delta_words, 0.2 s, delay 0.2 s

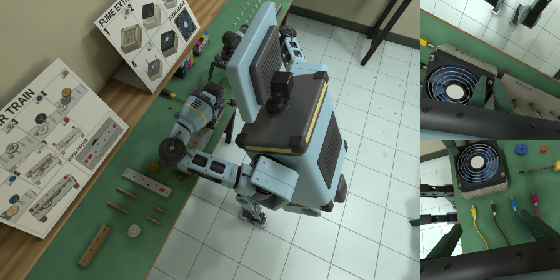R 54 988 877, -23 86 -45, -90 -1 44, 110. L 16 1014 664, 0 100 0, -21 0 -98, 15. Base. Camera 1892, 0 88 48, 100 0 0

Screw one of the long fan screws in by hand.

R right 0 L right 0 ccw 46 B500500500
